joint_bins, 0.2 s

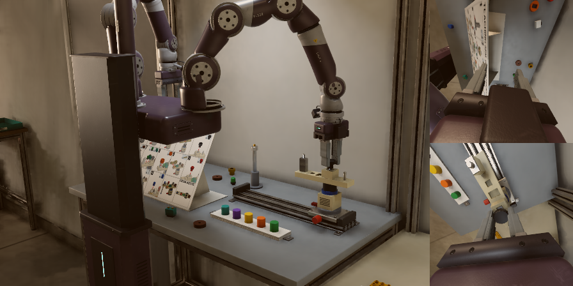R joints 44 29 36 92 0 23 61, 328 -451 202, 0 0 -100, 96 -27 0, 30. L joints 14 -4 30 127 0 27 72, 296 245 322, 0 0 -100, 100 -8 0, 62. Torso joints 911. Base. Camera -906 -1214 623, 68 69 -24, 71 -71 -3

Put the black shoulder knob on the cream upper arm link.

128 128 128 127 128 128 218 0 128 128 128 128 128 128 128 168 128 128 128 128
